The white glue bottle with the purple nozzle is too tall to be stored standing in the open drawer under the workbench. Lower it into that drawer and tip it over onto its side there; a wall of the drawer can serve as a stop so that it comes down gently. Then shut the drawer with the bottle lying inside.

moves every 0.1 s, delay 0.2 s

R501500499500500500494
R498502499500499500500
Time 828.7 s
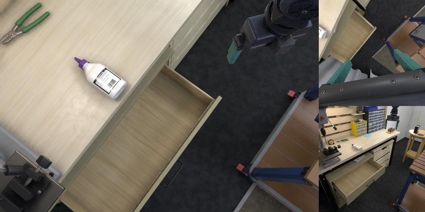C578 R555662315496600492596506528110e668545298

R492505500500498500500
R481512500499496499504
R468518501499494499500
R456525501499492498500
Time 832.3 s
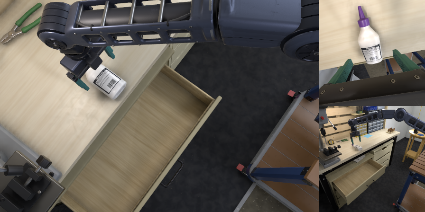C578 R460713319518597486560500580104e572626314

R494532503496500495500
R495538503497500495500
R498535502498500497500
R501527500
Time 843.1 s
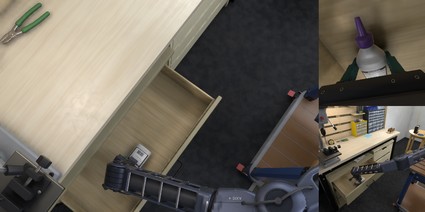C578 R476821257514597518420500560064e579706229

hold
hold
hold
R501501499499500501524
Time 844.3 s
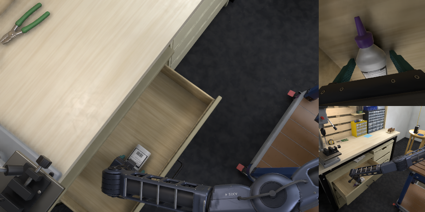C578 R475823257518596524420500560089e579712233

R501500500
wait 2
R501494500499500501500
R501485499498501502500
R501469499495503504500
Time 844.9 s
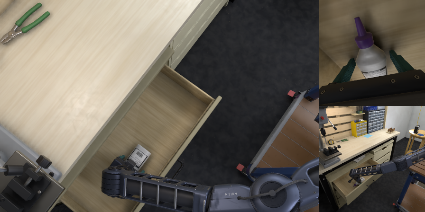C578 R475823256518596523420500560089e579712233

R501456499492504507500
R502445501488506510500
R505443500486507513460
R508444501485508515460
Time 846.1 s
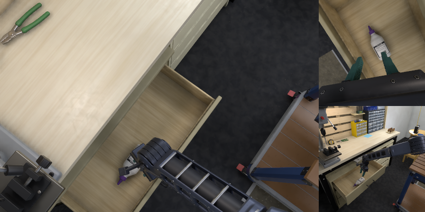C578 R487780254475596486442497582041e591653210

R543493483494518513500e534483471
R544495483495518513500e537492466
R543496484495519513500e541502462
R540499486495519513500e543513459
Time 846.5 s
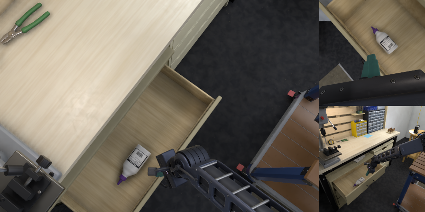C578 R502776248456588486462496593000e603641201

R535504489496520513500
R528511492497520512500
R522518496497521512500
R513527501498521510500e527549472
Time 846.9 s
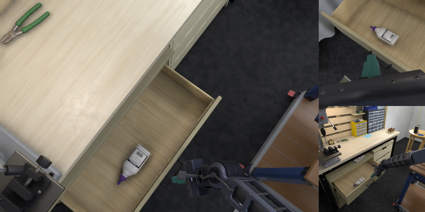C578 R516776243440580494486497599000e619643186

R506534504499522509500e521555478
R498538507500521507500e512555486
R496539508501519506500
R495532507501515504500
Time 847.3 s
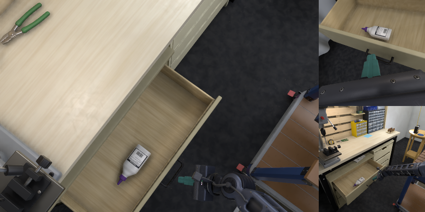C578 R520786244431572509512500599000e631659175

R497522504501510503500
R498511503
hold
hold
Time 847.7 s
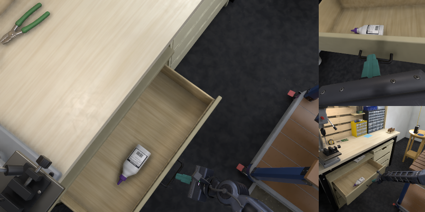C578 R518796246430568522530500596000e634674172

R500500499500500500500
hold
R500501500
R496503503
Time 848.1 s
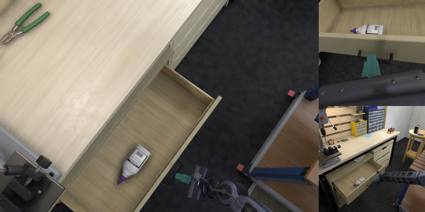C578 R518797246430568522530500595000e634676172

R491505507500500501500
R485506511
R483506512
R479504515501501501500e478512512
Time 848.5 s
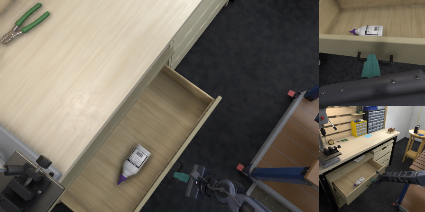C578 R517798247430568522530500595000e633676173

R477503518501501502500
R469502523
R463501529500500502500
R457500533501500502500e458512529
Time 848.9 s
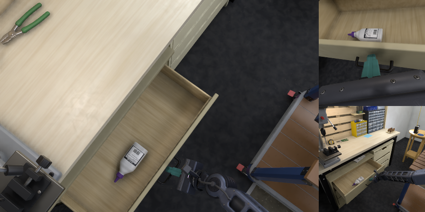C578 R508799253429566523531500595000e627680176

R456500534501500503500
R456500534501500503500
R456500534501500503500
R456500534501500503500e462515534
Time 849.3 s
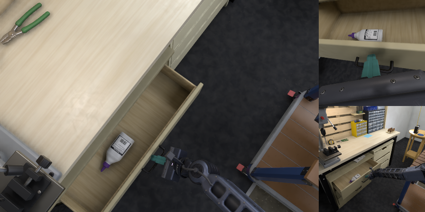C578 R494799264427565523531500595000e615684184

R456500534501500503500e465517534
R459500532501500503500e468516534
R463500529
R471500523501501502500
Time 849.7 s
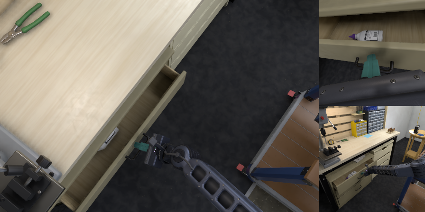C578 R478799276425562524530500595000e602688195

R478500518
R483500514
R484500513
R485500512
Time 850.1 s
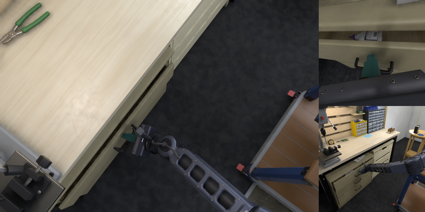C578 R468799284424561524531500595000e594691204

R488500510e488505516
R492500507
R497500503
hold
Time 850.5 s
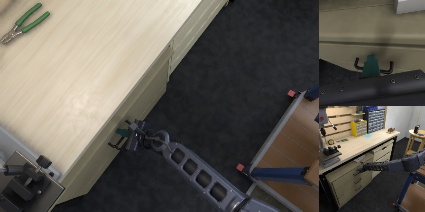C578 R462799288424561524531500595000e589691210

hold
hold
R501498500
R505495497
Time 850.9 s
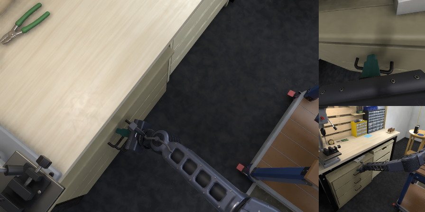C578 R462799288424561524531500595000e589691210

R513489491
R522484483500500501540
R530479476500500500540
R534476474500500500540e525480471
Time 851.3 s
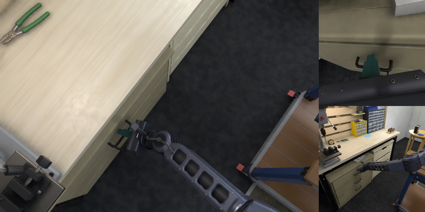C578 R464798287424561525531500595000e590690208

R533477475500500500540e525481473
R529480478501500500540
R521486485501500500540
R514491489500500500540
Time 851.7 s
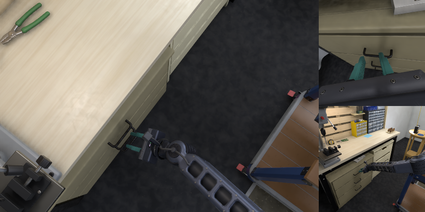C578 R476789278424560524531500595047e600683197

R507496495500500500535
R503498497
hold
hold
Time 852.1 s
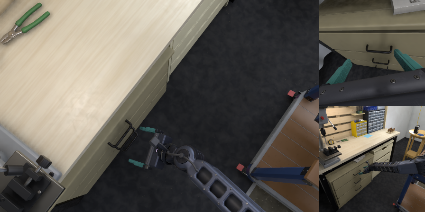C578 R481785274424560524531500595110e605678192

hold
hold
hold
R500501500
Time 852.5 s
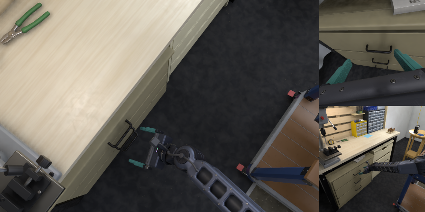C578 R481785274424560525531500595110e605678192

hold
hold
hold
hold
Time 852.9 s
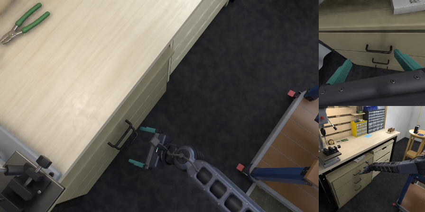C578 R481786274424560525531500595110e605678192

done
